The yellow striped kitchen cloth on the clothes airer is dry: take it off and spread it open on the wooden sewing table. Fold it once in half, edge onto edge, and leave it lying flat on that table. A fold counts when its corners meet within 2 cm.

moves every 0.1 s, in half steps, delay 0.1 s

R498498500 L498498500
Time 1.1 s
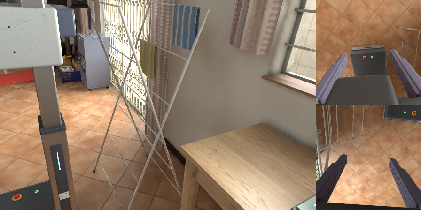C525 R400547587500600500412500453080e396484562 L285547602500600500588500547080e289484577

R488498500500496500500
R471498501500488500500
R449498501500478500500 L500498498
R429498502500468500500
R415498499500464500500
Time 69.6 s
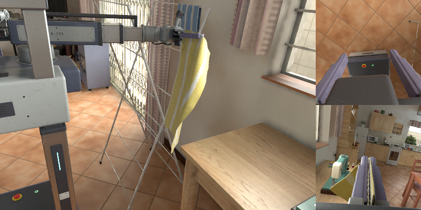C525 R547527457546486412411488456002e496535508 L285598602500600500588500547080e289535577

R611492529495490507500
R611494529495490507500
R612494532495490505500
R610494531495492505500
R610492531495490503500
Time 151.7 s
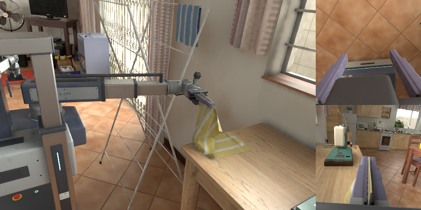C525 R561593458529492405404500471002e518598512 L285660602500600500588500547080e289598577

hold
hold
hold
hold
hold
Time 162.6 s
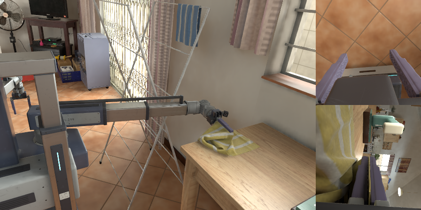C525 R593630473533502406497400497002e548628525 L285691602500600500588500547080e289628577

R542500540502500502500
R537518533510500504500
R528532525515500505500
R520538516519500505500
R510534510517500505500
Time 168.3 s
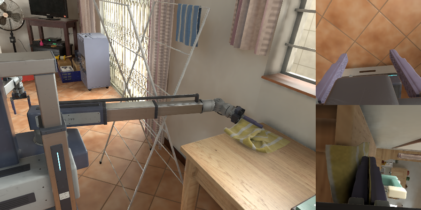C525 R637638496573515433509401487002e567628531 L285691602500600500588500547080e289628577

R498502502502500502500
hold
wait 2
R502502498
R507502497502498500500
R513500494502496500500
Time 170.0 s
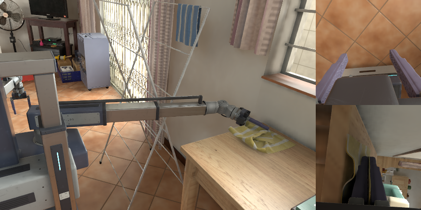C525 R644639493578516440511401487002e571628525 L285691602500600500588500547080e289628577

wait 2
R502494502500498500500
R499490508498496498500
R497486520497494495500
R491484529497494495500
R490488535498492498500
R490492535500492498500
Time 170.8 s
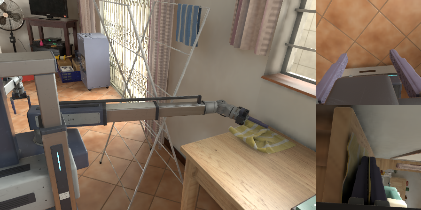C525 R643637497581513442509401489002e568628528 L285691602500600500588500547080e289628577

R491494531500494500500
R492494523500496500500
hold
R497494504500498500500
hold
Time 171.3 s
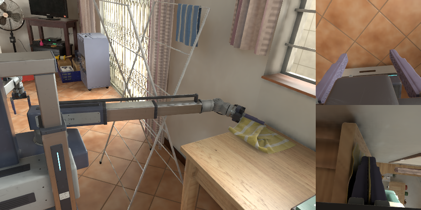C525 R642637503583513446509401490002e565628530 L285691602500600500588500547080e289628577

hold
hold
R493492495510502492500
R488488490519506483500
R478482484531510471500
R475478481541512463500
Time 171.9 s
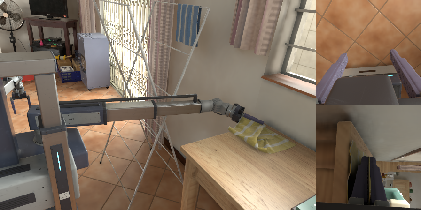C525 R640635502583511445498402478002e564628530 L285691602500600500588500547080e289628577

R469474478546512455500
R470474476546512455500
R468474476547512453500
R470474476545512453500
R468476476545510451500
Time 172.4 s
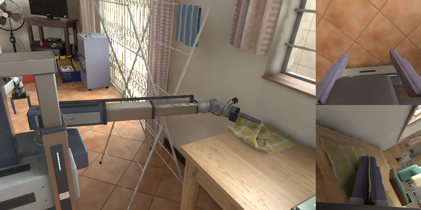C525 R633630496579503439461426445002e559628528 L285691602500600500588500547080e289628577

R468476474545510453500
R466478472545512451500
R466480472545512451500
R465480467543514451500
R462482463541516450500
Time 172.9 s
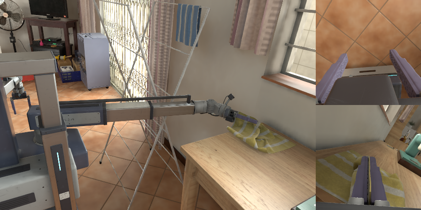C525 R625626489573497432434472431002e555628526 L285691602500600500588500547080e289628577

R459486456541520450500
R454494451541524452500
R446500450539528454500
R437506452539528454500
R430508457539528452500
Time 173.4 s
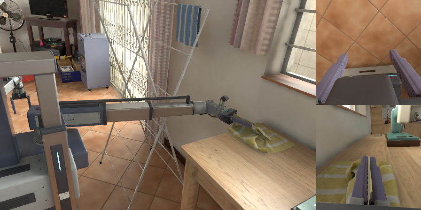C525 R613626478556496417420524445002e554628524 L285691602500600500588500547080e289628577

R425512463537526450500
R420512470535524449500
R419512476533522449500
R430510482526518456500
R447508487520514467500
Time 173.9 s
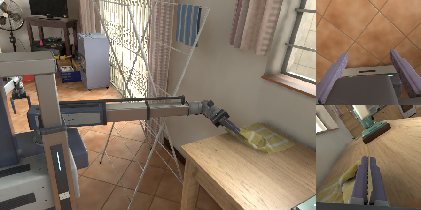C525 R595630470539502408432568473002e546628522 L285691602500600500588500547080e289628577

R471504493511508482500
R488500498
hold
hold
hold
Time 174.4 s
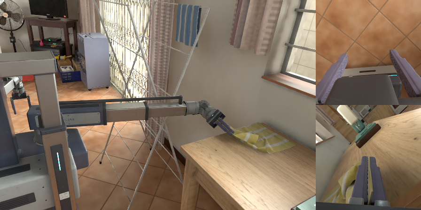C525 R592631469536503407437574478002e545628522 L285691602500600500588500547080e289628577

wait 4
R487494502501500494500
R475494504504500489500
R458494507505500481500
R446496505510502477500
R441502502513506472500
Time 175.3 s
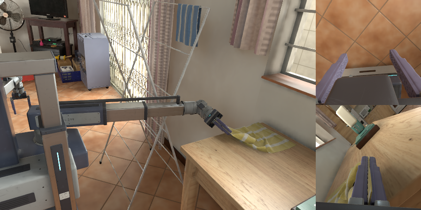C525 R586630470536503407443580481002e538628522 L285691602500600500588500547080e289628577

R442508496518508469500
R452512494517510471500
R465510494514508478500
R482506497508506489500
hold
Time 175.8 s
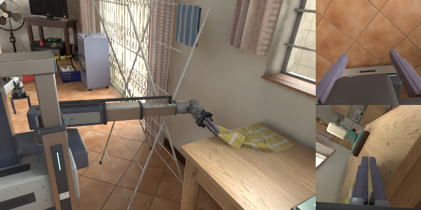C525 R575633469531507405461592494002e531628522 L285691602500600500588500547080e289628577

R498498500
hold
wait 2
R497498495498500512500
R498498489494498525500
R497500483488498543500
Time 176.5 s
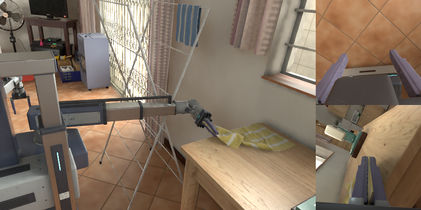C525 R574634469530508405457590494002e531628522 L285691602500600500588500547080e289628577

R496500479484498554500
R494500477483500562500
R492500474483500564500
R486496473483500562500
R479492470484500554500
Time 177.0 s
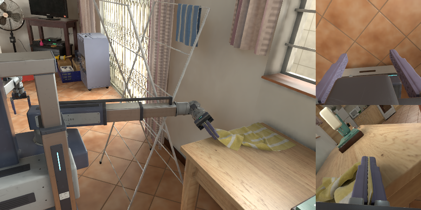C525 R574634463527509404421559483002e532628517 L285691602500600500588500547080e289628577

R466486474491504517500
R457484480500508478500
R455490488509512449500
R461500491514516442500
R467508494517518438500
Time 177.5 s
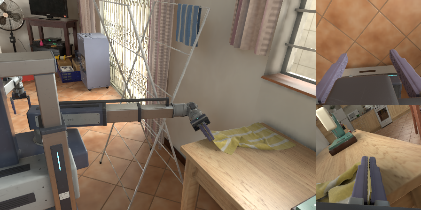C525 R565633458522507403423563487002e527628514 L285691602500600500588500547080e289628577

R468512496517520438500
R468514498517520438500
R472516499517520440500
R476514500513518449500
R482510499510514463500
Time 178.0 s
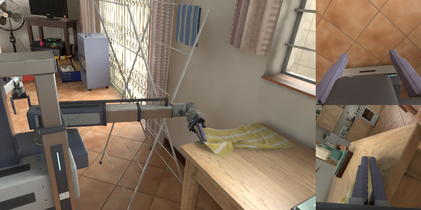C525 R558636458510512401464593508002e527628514 L285691602500600500588500547080e289628577

R490504500505508481500
hold
R498498500500500498500
hold
R498496500
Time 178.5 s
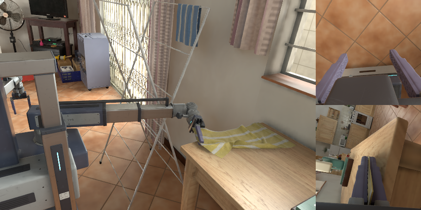C525 R556638458507515401476596513002e527628514 L285691602500600500588500547080e289628577

R498492500 L498494500
R498478500e500482500 L498480500e500482498
R498460500e500464500 L498464500e500464498
R498446500e502454500 L500450500e500454498
R498444500e502450500 L500446500e500450498
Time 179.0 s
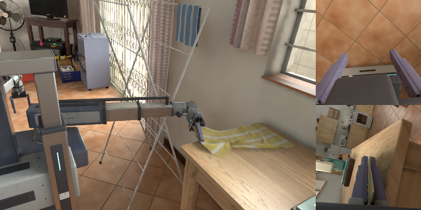C525 R556633458507514401476596512002e527622514 L285686602500600500588500547080e289622577

R498450500e502452500 L500452500e500452498
R498466500e502468500 L498466500e500468498
hold
hold
hold
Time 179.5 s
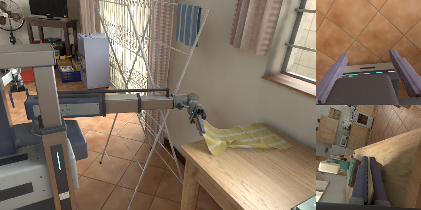C525 R556625457507515401476596513002e527616514 L285678602500600500588500547080e289616577

hold
R498496500500494500500
R498496498500486500500
R496494497498476498500
R494494497498470498500
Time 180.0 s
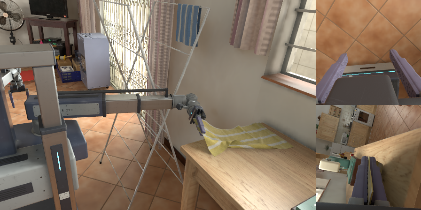C525 R557625457513514402475596511002e522616513 L285678602500600500588500547080e289616577

R494494499498472500500
R496494501500478500500
R498496502
hold
hold
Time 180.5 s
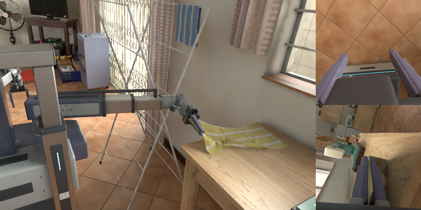C525 R556625457530514406474596506002e512616511 L285678602500600500588500547080e289616577

hold
L500500500
R498506500e498510500 L500510500e500510500
R498524500e498528500 L498526500e500528500
R498542500e498542500 L498544500e500542500
R498548500e498548500 L498552500e500548500
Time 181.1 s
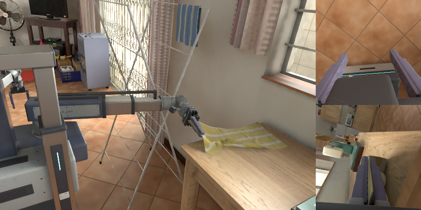C525 R556629457530514406474596506002e512620511 L285683602500600500588500547080e289620577

R498546500e498550500 L498550500e500550500
R498536500e498540500 L498540500e500540500
R498518500e498522500 L498522500e500522500
hold
hold
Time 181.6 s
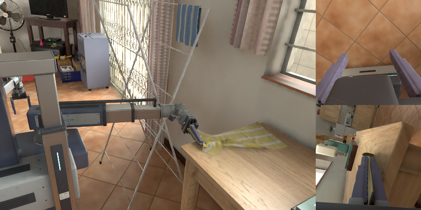C525 R556637457530514406474596506002e512628511 L285691602500600500588500547080e289628577

hold
hold
R498496500500498500512
R498494500498500500500
R498492500
R498492500498500498500
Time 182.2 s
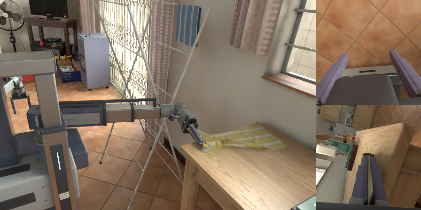C525 R556637457530513406474596505002e512628511 L285691602500600500588500547080e289628577

hold
R498496500
hold
hold
R494498499
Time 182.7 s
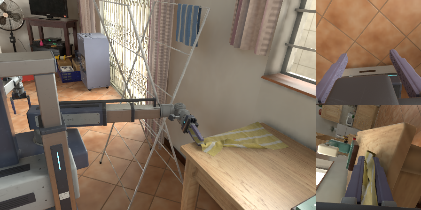C525 R556636457531513406475597505014e512628511 L285691602500600500588500547080e289628577

R488498498
R480496497
R474496496
R472496497
R472498497
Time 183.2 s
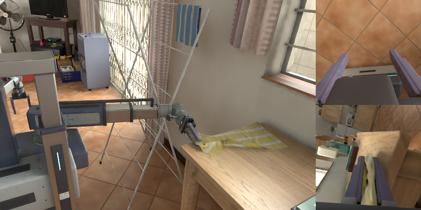C525 R552636456531513406475597505014e508628510 L285691602500600500588500547080e289628577

R472498495
R472494495497500504500
R475478502484498520500
R480462509471494538500
R489458514465492551500
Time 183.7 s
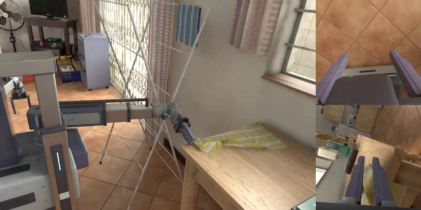C525 R546633457531508405463593495014e502628510 L285691602500600500588500547080e289628577

R499464516466492553500
R511470518468492555500
R521476520470492556500
R532480524470490556500
R546484528470488556500
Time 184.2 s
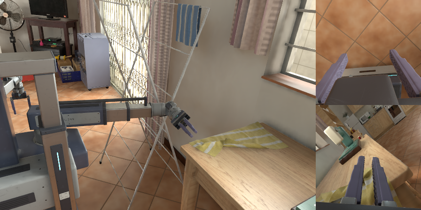C525 R549627461537498407427562470014e502628513 L285691602500600500588500547080e289628577

R563486535470482556500
R578490540471478552500
R590492544474476546500
R593496547477474539510
R597498547480472531500
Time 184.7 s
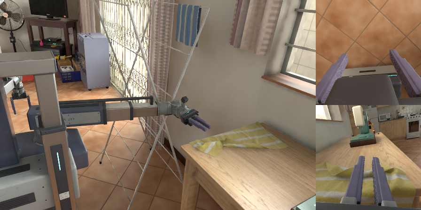C525 R569626471554496416418518446014e511628517 L285691602500600500588500547080e289628577

R597500547484472524500
R598502545489472518500
R598504544492472513500
R596508541498472510500
R597510539503472507500
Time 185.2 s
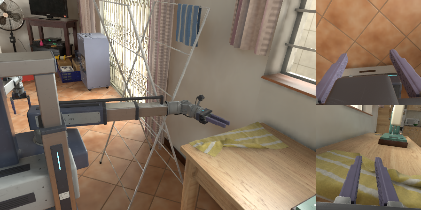C525 R593627483572498431431500428024e524628519 L285691602500600500588500547080e289628577

R597516539507472507500
R593522537507474509500
R576524530508480510500
R555522520507486509500
R529512511505492505500
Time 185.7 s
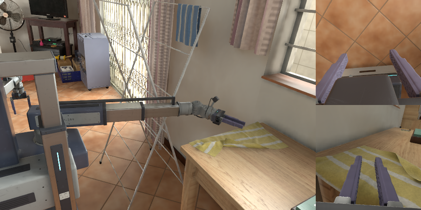C525 R614633491584507446446500416024e537628519 L285691602500600500588500547080e289628577

hold
R498498500
hold
hold
R498502500502500502500
R498510500503500507500
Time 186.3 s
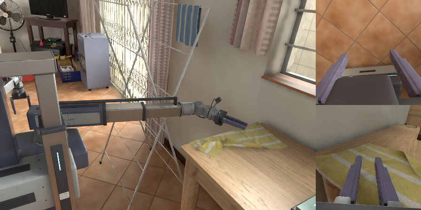C525 R615634491584509447447501415024e538628518 L285691602500600500588500547080e289628577

R498520500505500509500
R498524500506500511500
R498522500507500509500
R498516500505500507500
R498508500503500505500
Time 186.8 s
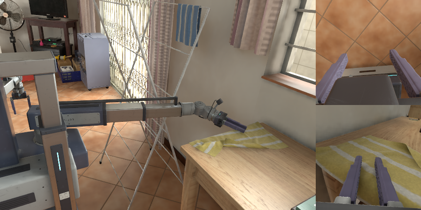C525 R615639491583517448447500415024e539628518 L285691602500600500588500547080e289628577

hold
hold
R503504496502504502500
R507504493502508502500
R517504487502512502500
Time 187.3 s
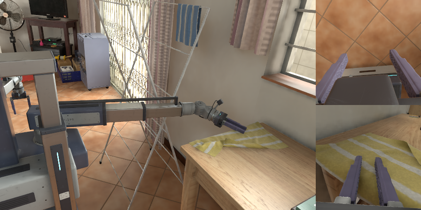C525 R616640491582518446445500416024e540628519 L285691602500600500588500547080e289628577

R521504483502516502500
R524504480502520500500
R524504480502520500500
R524504480502520502500
R523504482502518502500
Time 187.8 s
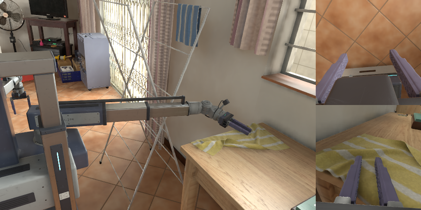C525 R621640487574518435434500425024e550628522 L285691602500600500588500547080e289628577

R523504482502518502500
R524504480502520500500
R524504480502520500500
R524504480502520502500
R523504482502518502500
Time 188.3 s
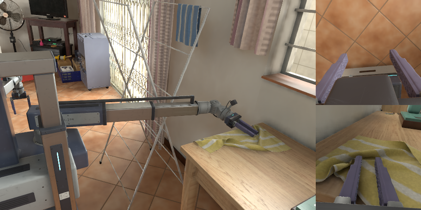C525 R626640483562518424423500437024e563628524 L285691602500600500588500547080e289628577

R523504482502518500500
R519504483502514500500
R515504486502512502500
R508504491
hold
